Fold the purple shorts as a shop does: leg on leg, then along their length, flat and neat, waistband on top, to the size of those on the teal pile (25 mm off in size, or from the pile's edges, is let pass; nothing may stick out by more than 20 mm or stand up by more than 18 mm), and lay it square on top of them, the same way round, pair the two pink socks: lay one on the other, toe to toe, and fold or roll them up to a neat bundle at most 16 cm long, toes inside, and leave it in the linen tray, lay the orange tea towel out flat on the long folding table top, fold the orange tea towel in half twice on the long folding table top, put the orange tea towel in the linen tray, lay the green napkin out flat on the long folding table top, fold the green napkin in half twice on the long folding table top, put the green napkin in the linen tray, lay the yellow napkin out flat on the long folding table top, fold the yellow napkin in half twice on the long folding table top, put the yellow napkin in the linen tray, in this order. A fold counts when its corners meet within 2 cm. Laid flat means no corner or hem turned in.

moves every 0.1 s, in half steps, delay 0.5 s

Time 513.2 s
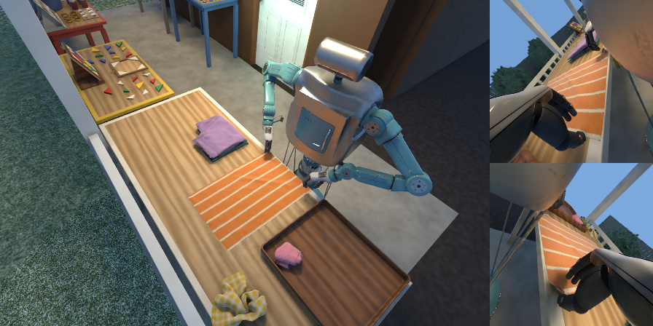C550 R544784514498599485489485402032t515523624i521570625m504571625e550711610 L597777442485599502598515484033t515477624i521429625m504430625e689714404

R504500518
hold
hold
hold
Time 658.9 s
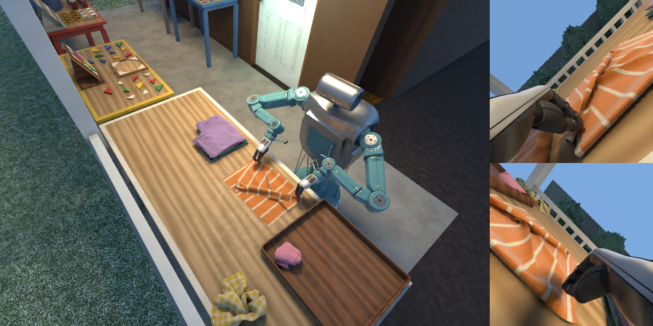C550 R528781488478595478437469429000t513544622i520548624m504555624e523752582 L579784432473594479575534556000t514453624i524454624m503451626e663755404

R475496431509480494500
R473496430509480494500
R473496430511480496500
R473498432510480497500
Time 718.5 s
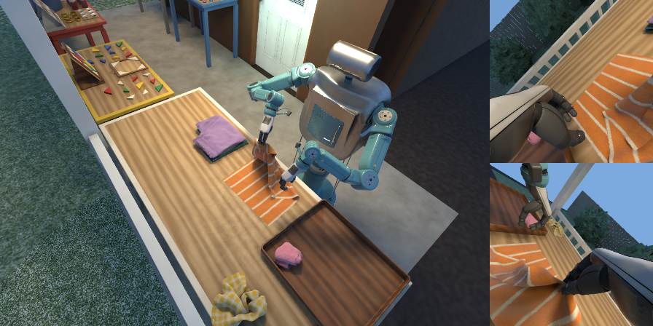C550 R531734480493599487455485412000t514541626i520555626m505553627e523720571 L557752425517598514579478557029t515475624i521431625m504431625e635724416

L472582517514494485500
L487566510507498490500
L495542506502500497500
L499520502
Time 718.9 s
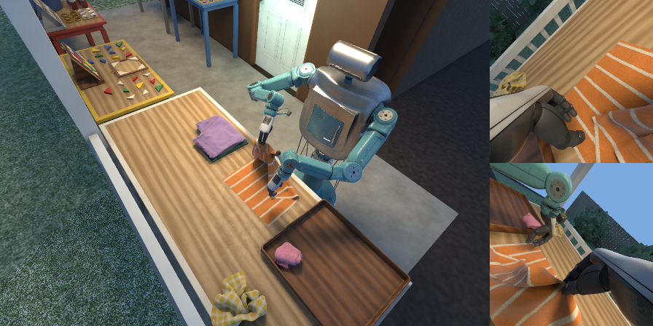C550 R531734480493599487455485412000t514541626i520555626m505553627e523720571 L545767428532590528568457559030t515475624i521431625m504431625e619723428

hold
L500502500500500500500
hold
hold
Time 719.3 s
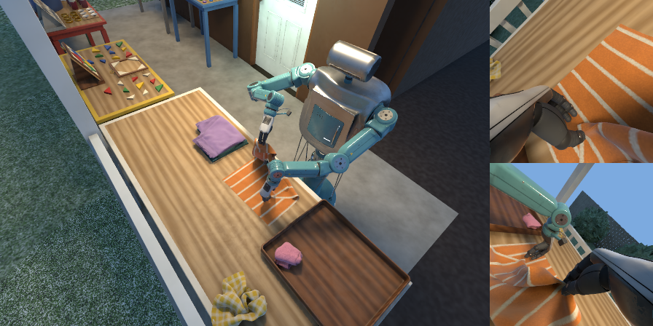C550 R531734480493599487455485412000t514541626i520555626m505553627e523720571 L542780431539585535563448557030t515475624i521431625m504431625e611722437

hold
hold
L496500505t500505500i500495500m501495500
L495500514t500507500i500493500m501493500
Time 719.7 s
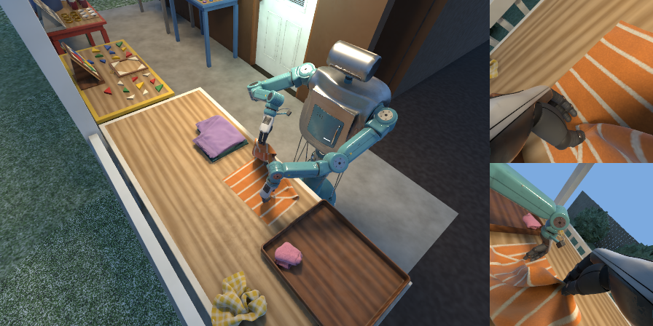C550 R531734480493599486455485412000t514541626i520555626m505553627e523720571 L542781431539585535563447557030t515475624i521431625m504431625e611722437

L494502521
L495504524500498500500m500497500
L496504525
L501504526t500501500
L504508525
L508510523
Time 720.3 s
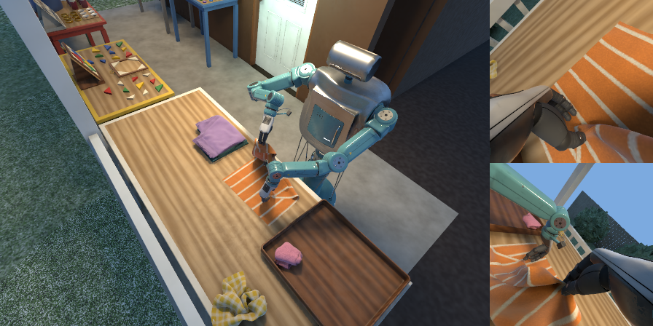C550 R531734480493599487455485412000t514541626i520555626m505553627e523720571 L541781433539585535563448557040t515480624i521425626m504426625e610722438

L513508522
L518504519
L524502518e526518482
L525502516
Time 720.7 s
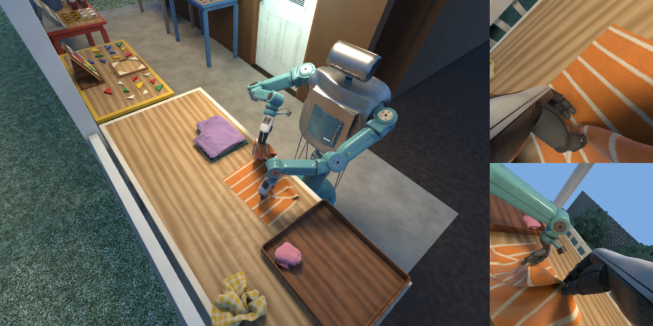C550 R531734480493599487455485412000t514541626i520555626m505553627e523720571 L541782438538585536563448558044t515482624i521424625m504424625e611724439

L522502511500500500500
L515500504
L512500491
L513502480
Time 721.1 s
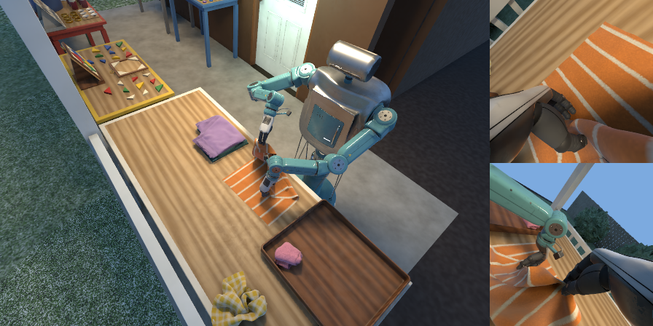C550 R531734480493599486455485412000t514541626i520555626m505553627e523720571 L544784442538585536563448558044t515482624i521424625m504424625e615728437

L511500478
L508498483
L503498490
L501500496
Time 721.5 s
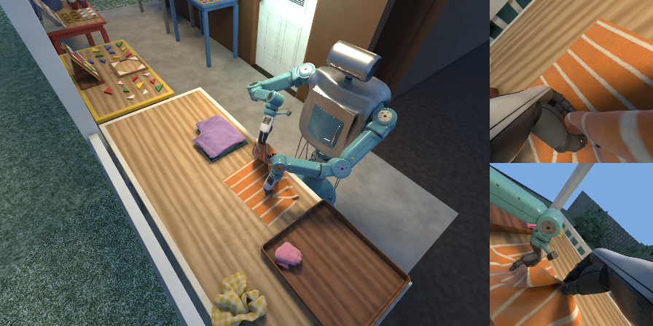C550 R531734480493599486455485412000t514541626i520555626m505553627e523720571 L548784444538586535563448558044t515483624i521424625m504424625e618731435

hold
hold
L497502508500508500500
L495504514500518500500
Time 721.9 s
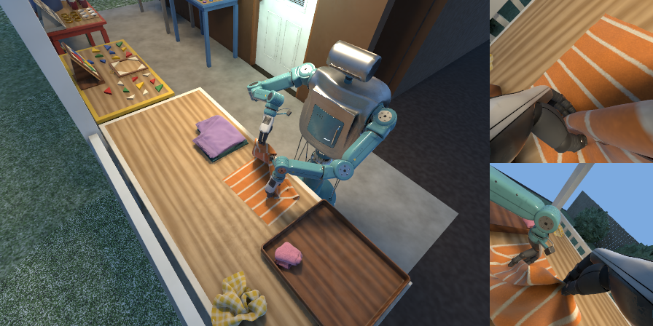C550 R531734480493599486455485412000t514541626i520555626m505553627e523720571 L550784440538585536563448558044t515482624i521424625m504424625e620731433

L498504516500528500500
L503502512500536500500
L508500509500538500500
L511500506500538500500
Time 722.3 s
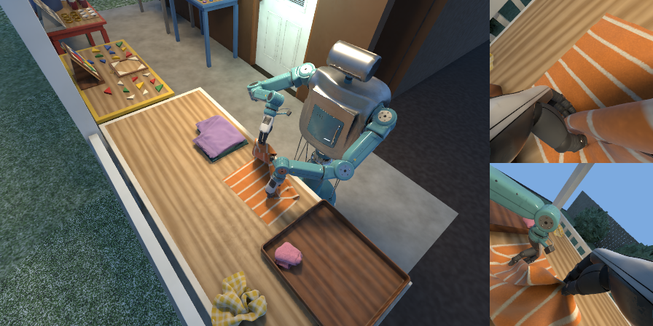C550 R531734480493599487455485412000t514541626i520555626m505553627e523720571 L550784440539585535564448557044t515483624i521424625m504424625e620731433

L510502503500538500500
L510502503500540500500
L510500500500540500500
L512498497500536500500
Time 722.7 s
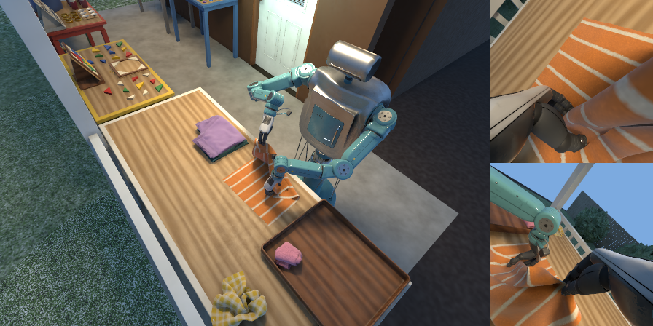C550 R531734480493599486455485412000t514541626i520555626m505553627e523720571 L550784443546585525575448540044t515483624i521424625m504424625e619730434

L511498496501528498500
L506500495501520498500
L502500497500512500500
L501500498
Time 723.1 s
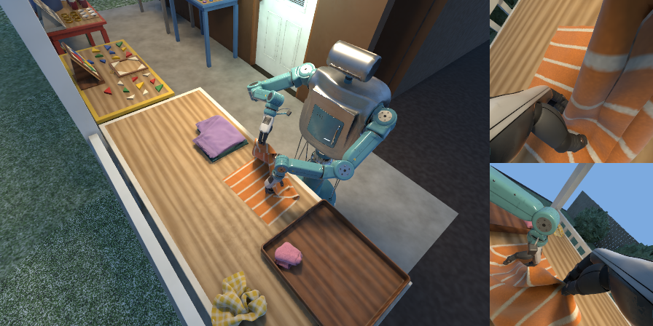C550 R531734480493599486455485412000t514541626i520555626m505553627e523720571 L553785443551585510584448517044t515483624i521424625m504424625e620730432

hold
hold
hold
L500494500
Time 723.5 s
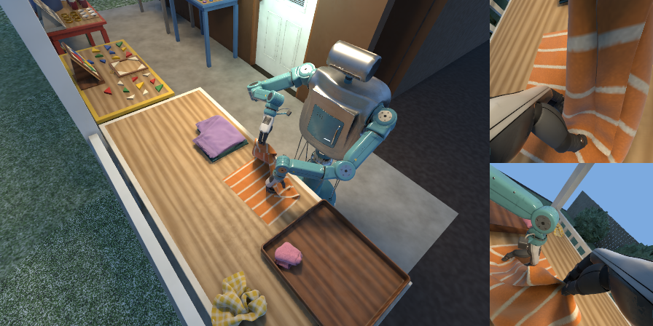C550 R531734480493599486455485412000t514541626i520555626m505553627e523720571 L554784441552585502585448504044t515482624i521424625m504424625e621730431

L501488498
L504484495501498498500
L506482495
L509482494
L514484495
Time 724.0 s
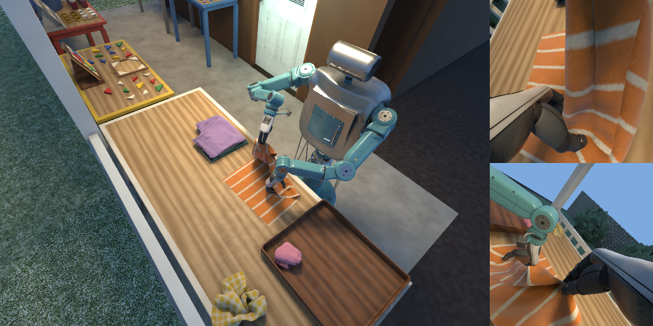C550 R531734480493599487455485412000t514541626i520555626m505553627e523720571 L554784441552585502585448503044t515483624i521424625m504424625e621730431

L514488495
L510492497
hold
hold
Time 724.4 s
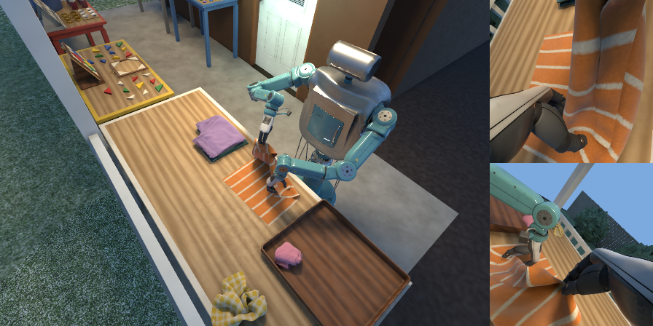C550 R531734480493599486455485412000t514541626i520555626m505553627e523720571 L556780440552585503585447504044t515483624i521424625m504424625e622729429

hold
L500504500t500499500i500501500m500501500
L497510500t500495500i500505500m500505500
L496512499
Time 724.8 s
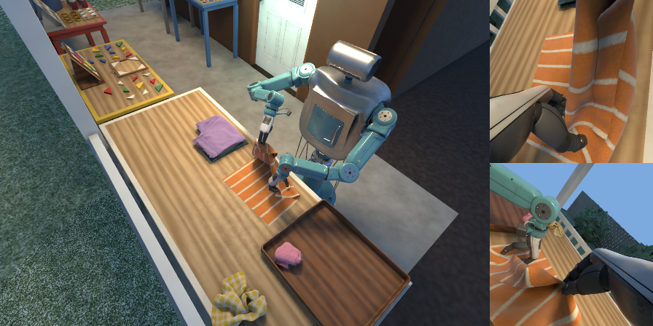C550 R531734480493599486455485412000t514541626i520555626m505553627e523720571 L558779440553585503585447504044t515483624i521424625m504424625e624729428

L496512499499502502500t500495500i500505500m500505500
L494512501t500496500i500505500m500505500
L494512501t500496500i500505500m500505500
L496508499t500496500i500506500m500505500
Lt500496500i500506500m500505500
Lt500496500i500506500m500505500
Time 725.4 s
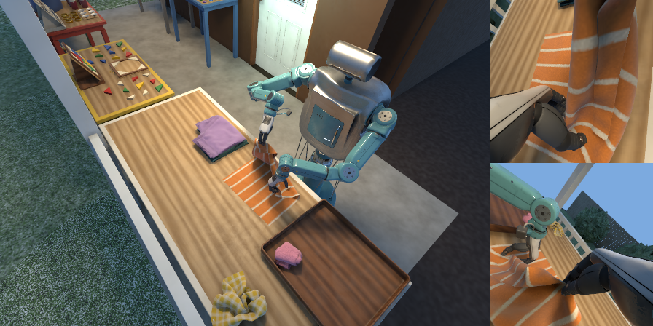C550 R531734480493599487455485412000t514541626i520555626m505553627e523720571 L557780440553585503585447504035t515478624i521428625m504428625e623730428

Lt500496500i500506500m500505500
Lt500495500i500506500m500505500
Lt500495500i500506500m500505500
Lt500495500i500506500m500505500
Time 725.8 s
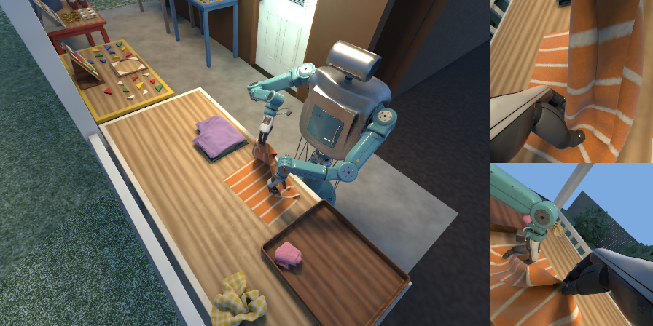C550 R531734480493599487455485412000t514541626i520555626m505553627e523720571 L556783440552585502585448503024t515474624i521435626m504434625e623730429

Lt500495500i500507500m500505500
Lt500495500i500507499m500505500
Lt500495500i500507498m500505500
Lt500495500m500505500
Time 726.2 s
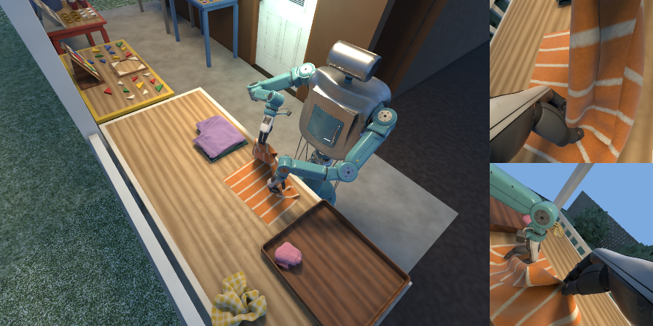C550 R531734480493599486455485412000t514541626i520555626m505553627e523720571 L556783440552585502585448503012t515469624i521442626m504441625e623730429

Lt500493500m500506500
Lt500494498m500502499
Lt501486495i499509497m500505497
L503496500500500503500t502479492i498514494m500508495
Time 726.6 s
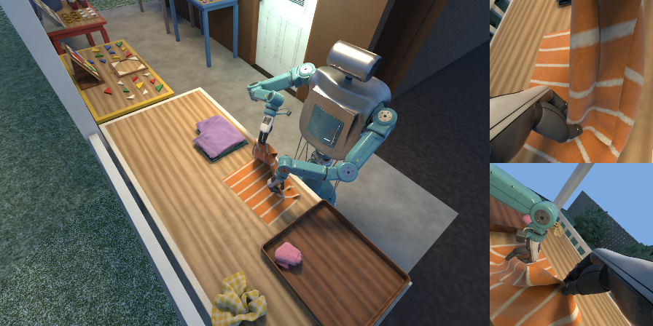C550 R531734480493599486455485412000t514541626i520555626m505553627e523720571 L556783440552585502585448503001t515464625i521449626m504447625e623730429

L507486498500500507500t502476491i498515493
L511476496499500512500m501508496e529498474
L518464493500500517500
L523458492500498520500i500515494
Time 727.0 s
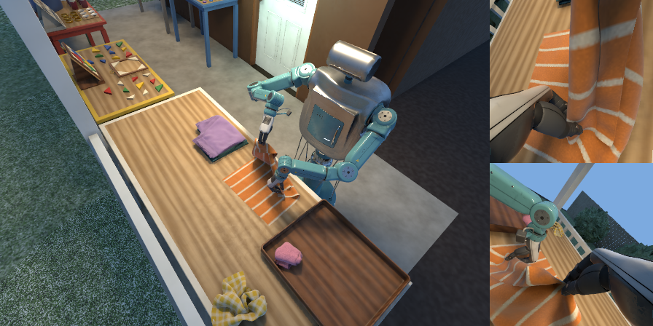C550 R531734480493599486455485412000t514541626i520555626m505553627e523720571 L556782440552585502585448503000t515464626i521449626m504449626e623730429

L527456490500498523500
L524458491500500520500
L518468493499500514500
L511480496500500510500
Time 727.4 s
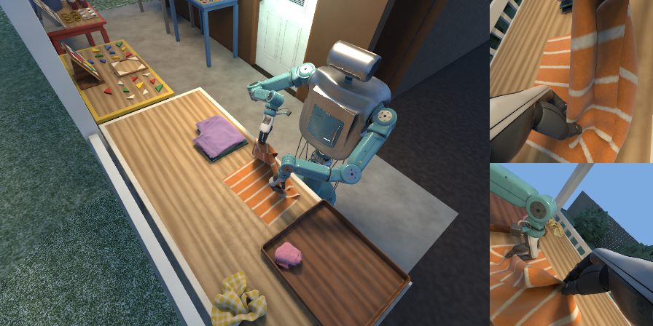C550 R531734480493599486455485412000t514541626i520555626m505553627e523720571 L558778439545589502589455504000t515463625i520450625m504449626e628730424

hold
hold
hold
hold
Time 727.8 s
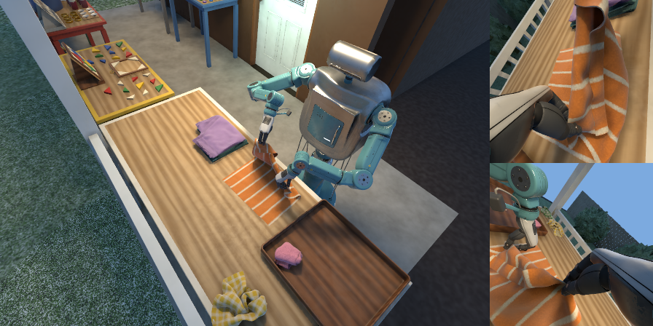C550 R531734480493599486455485412000t514541626i520555626m505553627e523720571 L562770437531595502595469504000t514464625i517451625m504450626e638731419

hold
hold
hold
hold
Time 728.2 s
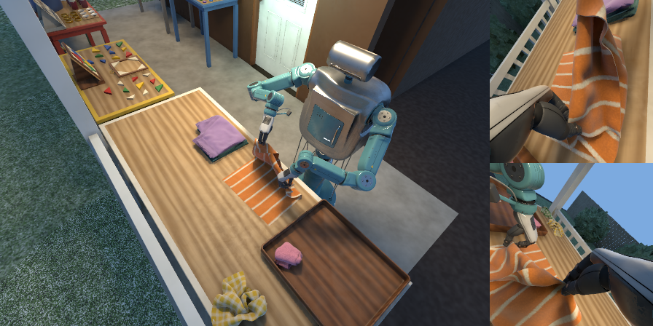C550 R531734480493599486455485412000t514541626i520555626m505553627e523720571 L563769437529596502596471504000t514464625i517451625m504450626e640731418

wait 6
R488516493500502500500 L498500493499498502500
R475532486 L494500485499498504500
R468548479500504500500 L494498478500496507500
R467554478500506500500 L496496475500494507500
R473556482500506500500 L500494477498494509500
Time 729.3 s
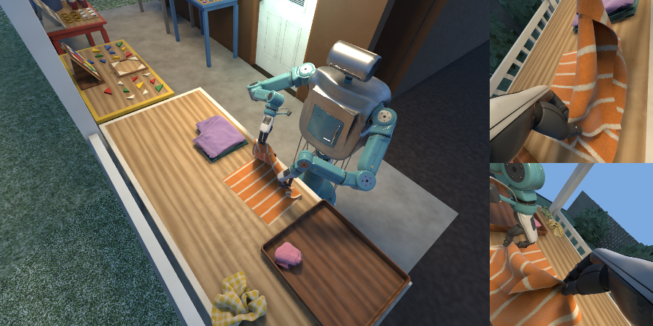C550 R531734480493599486455485412000t514541626i520555626m505553627e523720571 L563769437529596502595471504000t514464625i517451625m504450626e640731418

R480554487500506500500 L502494481498494509500
R485548494499506502500 L502494487500494510500
R490544497499506502500 L502494487500494510500
R496536499500506500500 L504492491498496509500
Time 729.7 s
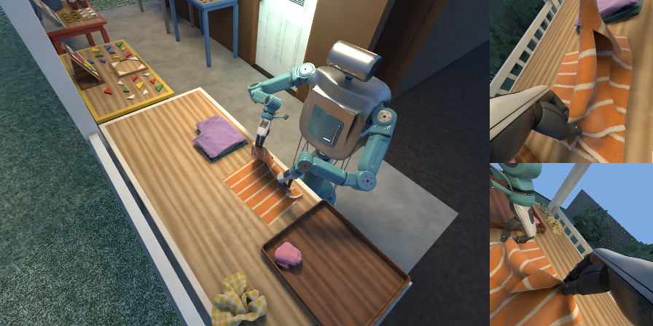C550 R526742477493599487453485413000t514541626i520555626m505553627e525724571 L562768434526597502596474507000t514464625i517451625m504450626e642731417

R500528503500504500500 L508490493500496507500
R508518509499500502500 L514488501499500504500
R521514516498496503500 L521484508499504502500
R532510527496494502500 L531480518500508500500
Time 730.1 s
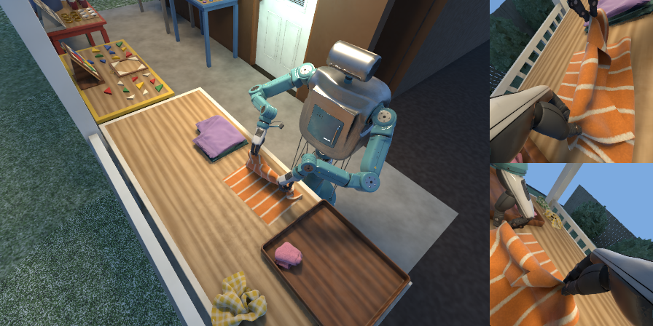C550 R522752474492599487449485415000t514541626i520555626m505553627e528728571 L562767430520598502597480511000t514464625i517451625m504450626e645731416

R543508535497494500500 L541478526501508498500
R551506539497494500500e507502540 L547480531501506498500
R555508539496494502500 L550482533500506500500
R553510540498492503500 L548486533500508500500
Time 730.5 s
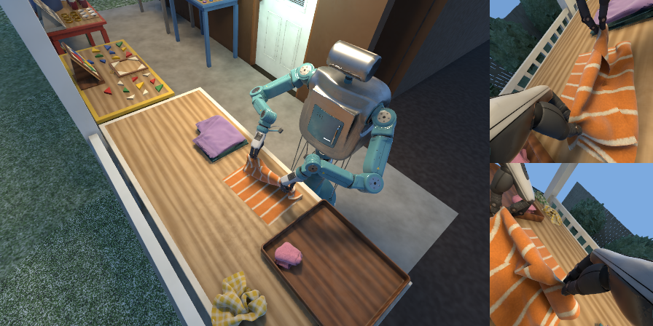C550 R523758475492599487448485416000t514541626i520555626m505553627e529731574 L564765429515599502598485512000t514464626i517451625m504450626e649731415

R547512538499492502500 L545490534501508498500
R539514532500492500500 L540494533501508496500
R535518527500494500500 L540500530501506496500
R534518525500494500500 L542508531501508496500
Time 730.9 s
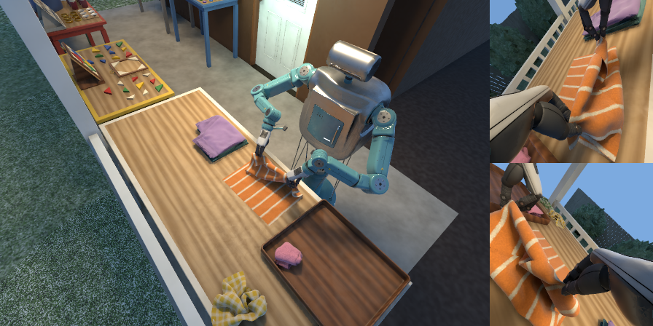C550 R532759482491598484452482414000t514541626i520555626m505553627e531732582 L572761435515599501599485508000t514464626i517451625m504450626e655731413

R531520526501492498500 L544512531501508496500
R529522524501492498500 L543516533501508496500
R528522523500492500500 L542518531501508496500
R523518520500494500500 L534516525501506496500
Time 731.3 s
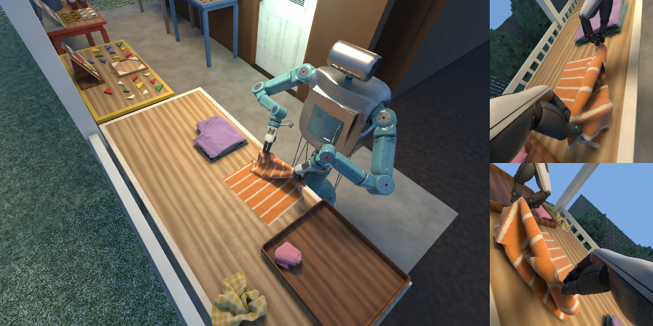C550 R542762490491598482457480412000t514541626i520555626m505553627e534733589 L582759441516599500599484502000t514464625i517451625m504450626e660731412

R515512514500496500500 L522512517500504497500
R508506506 L511506508
hold
L500500500
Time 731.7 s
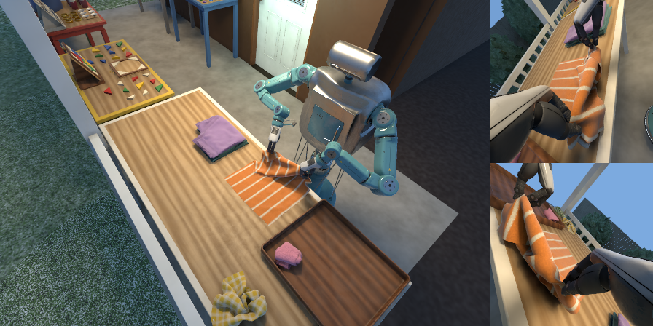C550 R548766495492598482461480410000t514541626i520555626m505553627e536734595 L591762448519598500598481497000t514464625i517451625m504450626e666732413

hold
hold
hold
hold
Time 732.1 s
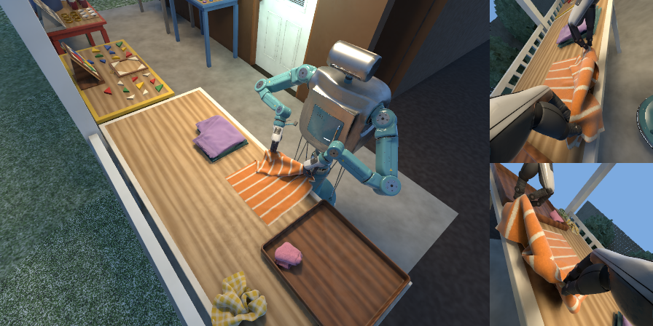C550 R551768497492598482464480409000t514541626i520555626m505553627e538734597 L595764451520598499598480494000t514464625i517451625m504450626e668733413

R503510502495502504500 L500504500502498501500
R510520507488504506500 L498510499500496503500
R518528513481506508500 L501518498499494504500
R524532515477508510500e543518543 L501522498499492504500
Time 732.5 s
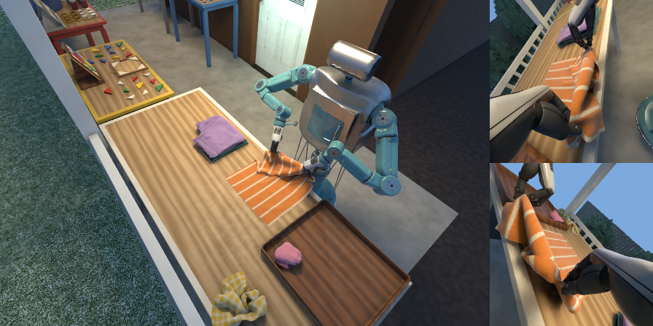C550 R551768497493598482464480409000t514541626i520555626m505553627e538734597 L595764451520598499598480494000t514464625i517451625m504450626e668733413

R527536518474508511500 L498526499501490506500
R527538518473508512500 L497526498501490506500
R528538516475510514500 L495528496500490507500
R529536512476510512500 L492528494498490509500
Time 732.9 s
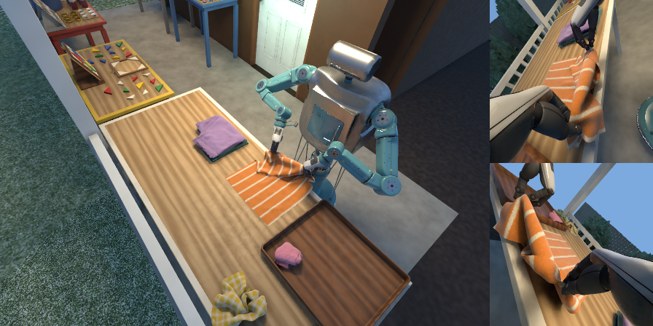C550 R552771498489597476462474411000t514541626i520555626m505553627e542736601 L595765451519598499598481496000t514464625i517451625m504450626e669734414

R527536510478512513500 L487530488500488510500
R526538509479512514500 L479530482499488512500
R528536509480512513500 L474530478499488512500
R528534506482510511500e548524499 L472530477499490512500
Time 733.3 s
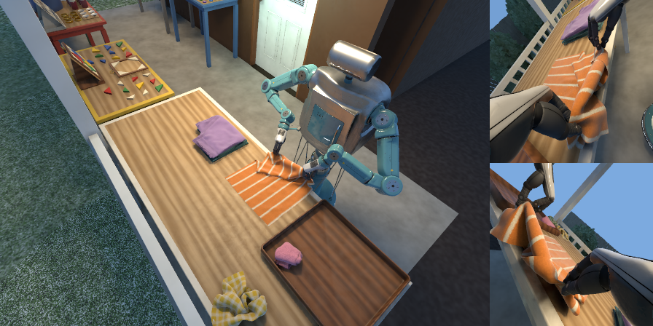C550 R557778501480590460460456420000t514541626i520555626m505553627e554741609 L594770451516599501599484503000t514464625i517451625m504450626e673736416

R525532506484508511500 L471528478497490510500
R524528505486508509500 L472524481498492509500
R518522503490506507500 L476518485500494507500e493504502
R512516501494504505500 L482512487499496504500
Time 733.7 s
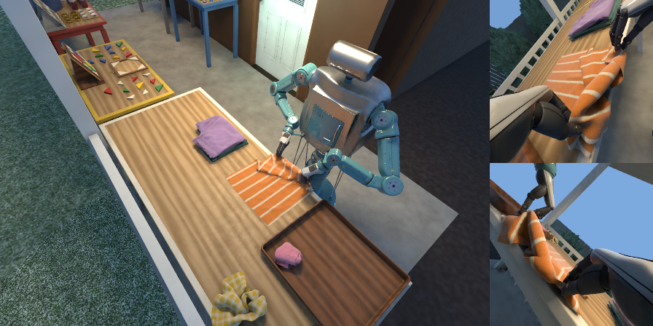C550 R563786502469580449459440431000t514541626i520555626m505553627e568747612 L590777448508600501599492511000t514464626i517451625m504450626e675739418

R506508499
L497500498
hold
hold
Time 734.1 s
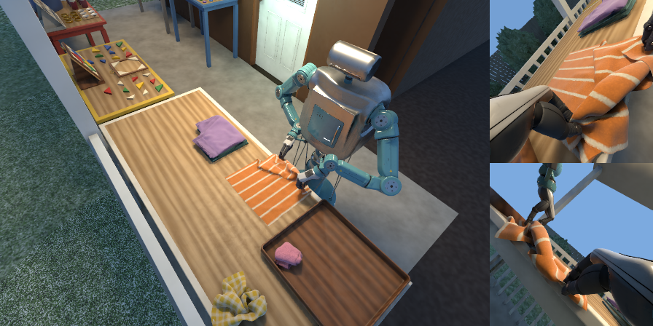C550 R568792503460572443459430441000t514541626i520555626m505552627e575751611 L584782443502600501598498518000t514464626i517451625m504450626e675741420

hold
hold
L501498498t503483494i503508497m500501498
L500496497t502500498i504493501m500489500
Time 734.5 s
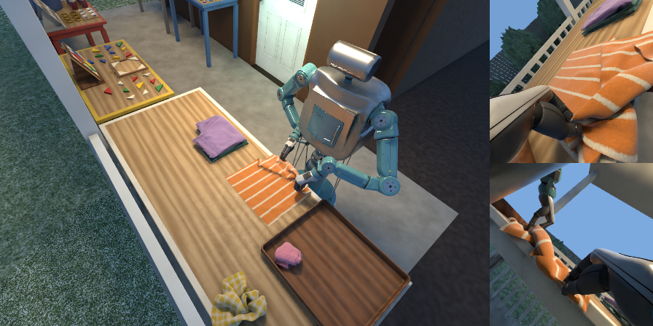C550 R569793503458570442460428443000t514541626i520555626m505552627e576751610 L583783442500600501598500519000t514464626i517451625m504450626e674741420

L500494497t501512499i502481501m500485500
Lt500515499i501480500m500481500
Li501480499m500486500
Lt500506500i501489499m500492500
Li500495500
hold
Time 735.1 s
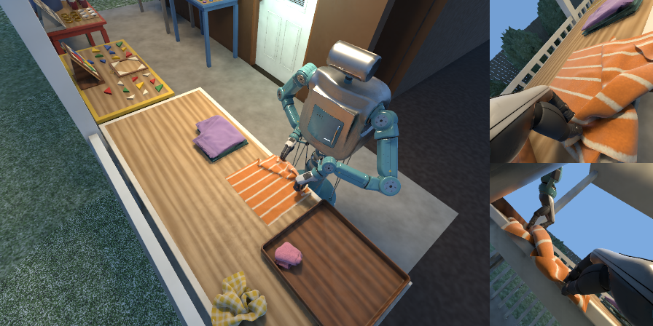C550 R569793503458570442460428443000t514541626i520555626m505552627e576751610 L583783442500600501598500519008t515466624i521446627m504441625e674740419

hold
Li500501500
hold
hold
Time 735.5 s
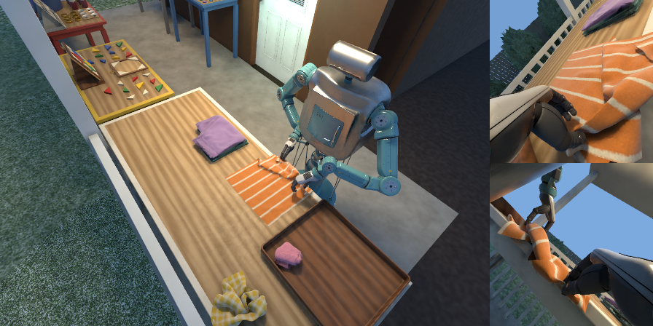C550 R569793503458570442460428443000t514541626i520555626m505553627e576751610 L583782442500600501598500519037t515479625i521427625m504427625e674740419

R502502504497500500500 L501480498500500503500
R504506508495502504500 L505462496498500506500
R504514511494502505500 L510456493497498508500
R502518511492500504500 L517462490497498510500
R499520512492500504500 L534478495497500518500
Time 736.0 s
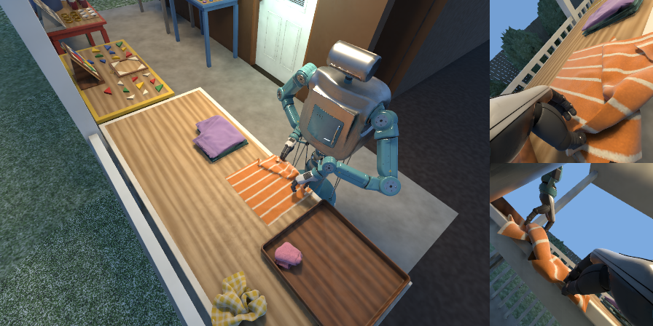C550 R569793503458570442460428443000t514541626i520555626m505553627e576751610 L583782442500600501598500519036t515479625i521428625m504427625e674740419

R499520512494500505500 L548492503496500522500
R500518507494500505500 L551500509496500519500
R499514504 L542500507498500513500
R496508502 L525500504500500507500
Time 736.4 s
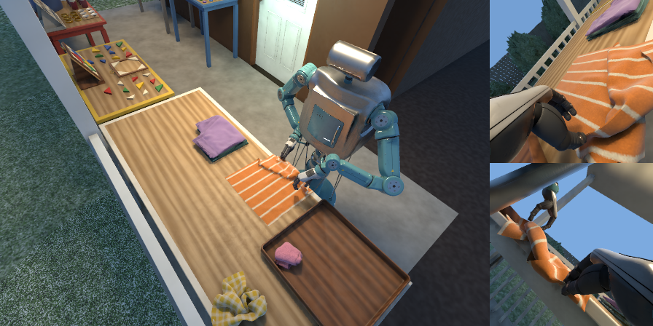C550 R569795505456566439461425447000t514541626i520555626m505553627e577752610 L585774440495600499598505520036t515479625i521428625m504427625e678737417

hold
hold
R500500500
hold
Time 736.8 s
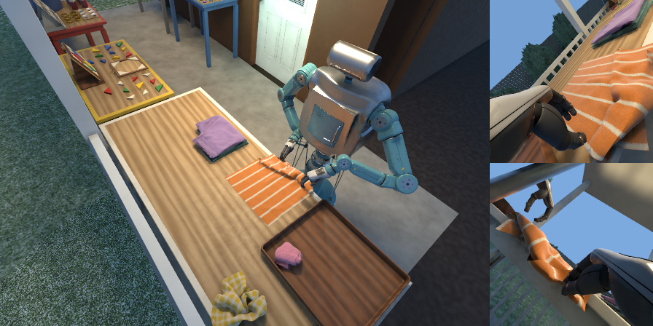C550 R569799507454562436464421450000t514541626i520555626m505553627e577752609 L594773441482598496596519519036t515479625i521428625m504427625e693733418

hold
hold
hold
hold
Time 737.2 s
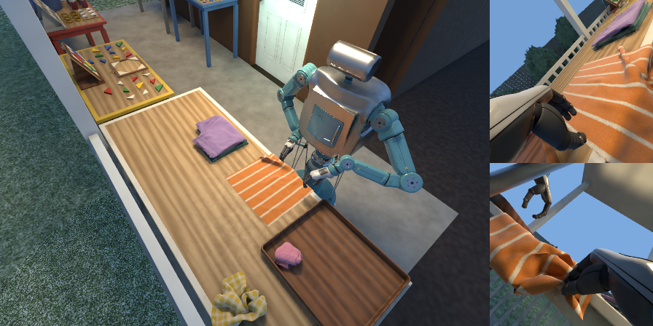C550 R569799507454562436464422450000t514541626i520555626m505552627e577752609 L595773441480598497596520519036t515479625i521428625m504427625e695732418

hold
hold
hold
hold
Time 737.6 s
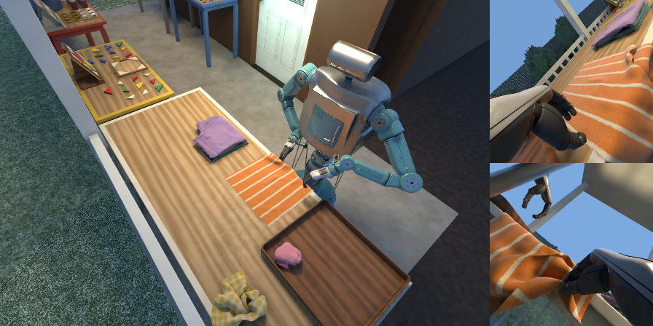C550 R569799507454562436464422450000t514541626i520555626m505552627e577752609 L595773441481598497596520519036t515479625i521428625m504427625e695732418

hold
hold
hold
hold
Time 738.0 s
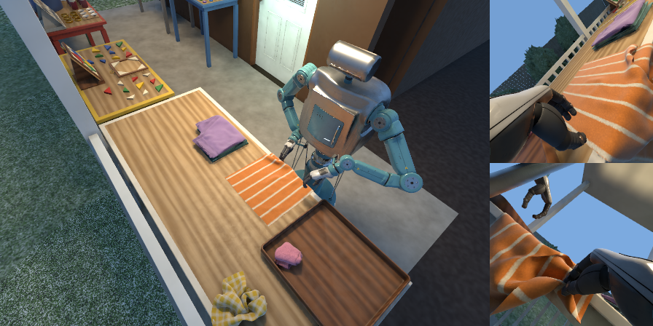C550 R569799507454562436464422450000t514541626i520555626m505552627e577752609 L595773441481598497596520519036t515479625i521428625m504427625e695732418

hold
hold
hold
hold
